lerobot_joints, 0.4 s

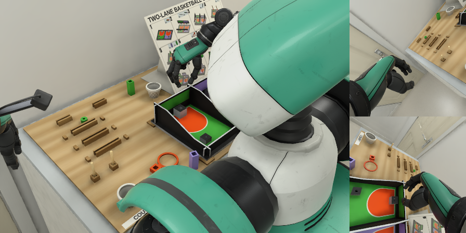R joints 79 74 -66 107 107 -63 -37, 489 -251 166, 9 1 -100, 44 90 5, 26, tips 15 26 124, 24 67 126, 6 68 125, -10 40 66, -22 39 60. L joints 78 84 -50 124 88 -74 21, 444 279 243, 1 0 -100, -94 34 -1, 24, tips 15 -27 124, 24 -67 125, 6 -66 125, -10 -40 66, -22 -40 59. Torso joints 255. Base. Camera -110 368 707, 57 -54 -62, -69 -72 0
{"right_j1.pos": 79.4, "right_j2.pos": 74.4, "right_j3.pos": -65.6, "right_j4.pos": 106.5, "right_j5.pos": 107.4, "right_j6.pos": -63.3, "right_j7.pos": -37.3, "right_grip.pos": 27, "right_thumb_x.pos": 14.6, "right_thumb_y.pos": 26.5, "right_thumb_z.pos": 124.0, "right_index_x.pos": 23.8, "right_index_y.pos": 67.1, "right_index_z.pos": 125.5, "right_middle_x.pos": 5.7, "right_middle_y.pos": 67.7, "right_middle_z.pos": 124.9, "right_ring_x.pos": -10.1, "right_ring_y.pos": 40.0, "right_ring_z.pos": 65.6, "right_little_x.pos": -21.7, "right_little_y.pos": 39.4, "right_little_z.pos": 59.9, "left_j1.pos": 77.9, "left_j2.pos": 84.1, "left_j3.pos": -49.9, "left_j4.pos": 123.9, "left_j5.pos": 87.8, "left_j6.pos": -73.9, "left_j7.pos": 20.8, "left_grip.pos": 25, "left_thumb_x.pos": 15.5, "left_thumb_y.pos": -27.0, "left_thumb_z.pos": 124.3, "left_index_x.pos": 23.8, "left_index_y.pos": -66.5, "left_index_z.pos": 125.5, "left_middle_x.pos": 6.4, "left_middle_y.pos": -66.4, "left_middle_z.pos": 125.5, "left_ring_x.pos": -9.7, "left_ring_y.pos": -40.5, "left_ring_z.pos": 66.2, "left_little_x.pos": -21.6, "left_little_y.pos": -39.5, "left_little_z.pos": 59.3, "t1.pos": 255.4, "forward.pos": 0.0, "left.pos": 0.0, "turn_left.pos": 0.0}

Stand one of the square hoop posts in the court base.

{"right_j1.pos": 80.8, "right_j2.pos": 76.3, "right_j3.pos": -65.0, "right_j4.pos": 105.6, "right_j5.pos": 100.8, "right_j6.pos": -62.1, "right_j7.pos": -23.2, "right_grip.pos": 27, "right_thumb_x.pos": 14.7, "right_thumb_y.pos": 26.4, "right_thumb_z.pos": 124.0, "right_index_x.pos": 23.8, "right_index_y.pos": 67.0, "right_index_z.pos": 125.5, "right_middle_x.pos": 5.7, "right_middle_y.pos": 67.7, "right_middle_z.pos": 124.8, "right_ring_x.pos": -10.2, "right_ring_y.pos": 40.1, "right_ring_z.pos": 65.4, "right_little_x.pos": -21.5, "right_little_y.pos": 39.4, "right_little_z.pos": 60.1, "left_j1.pos": 77.9, "left_j2.pos": 84.1, "left_j3.pos": -49.9, "left_j4.pos": 123.8, "left_j5.pos": 87.8, "left_j6.pos": -73.9, "left_j7.pos": 20.7, "left_grip.pos": 26, "left_thumb_x.pos": 15.3, "left_thumb_y.pos": -26.7, "left_thumb_z.pos": 124.2, "left_index_x.pos": 23.8, "left_index_y.pos": -66.4, "left_index_z.pos": 125.4, "left_middle_x.pos": 6.5, "left_middle_y.pos": -65.9, "left_middle_z.pos": 125.5, "left_ring_x.pos": -9.7, "left_ring_y.pos": -40.5, "left_ring_z.pos": 66.3, "left_little_x.pos": -20.7, "left_little_y.pos": -39.5, "left_little_z.pos": 58.9, "t1.pos": 255.4, "forward.pos": 0.0, "left.pos": 0.1, "turn_left.pos": 0.0}
